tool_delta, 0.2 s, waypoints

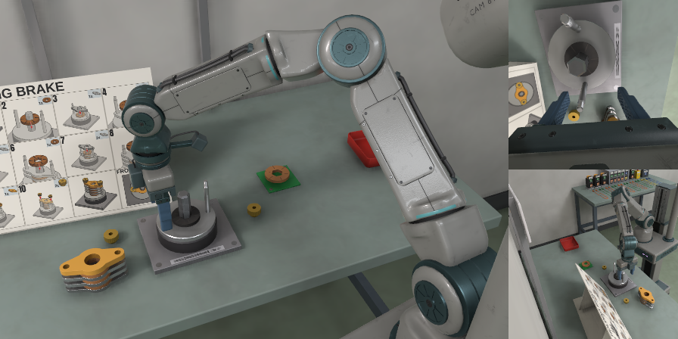R -186 705 787, 0 100 0, 37 0 -93, 76. Camera 1657, -1 61 79, 100 1 0

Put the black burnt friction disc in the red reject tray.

R542489516500500500500
